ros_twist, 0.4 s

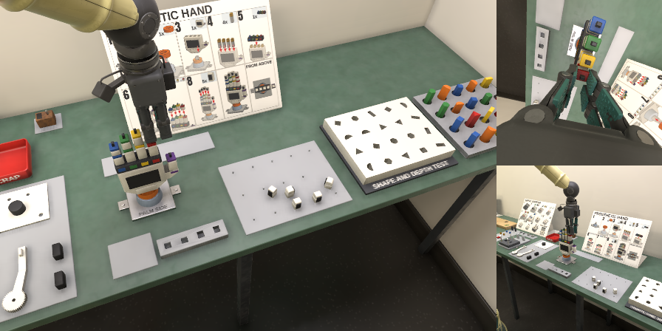R 709 -361 215, 0 0 -100, 95 30 0, 18. Base. Camera 185 -496 751, 62 -5 -78, -6 -100 2

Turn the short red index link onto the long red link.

twist: {linear: {x: 0.000, y: 0.000, z: -0.016}, angular: {x: 0.00, y: 0.00, z: 0.00}}
gripper: {position: 0.010}
cmd_vel: {linear: {x: 0.000, y: 0.000}, angular: {z: 0.000}}
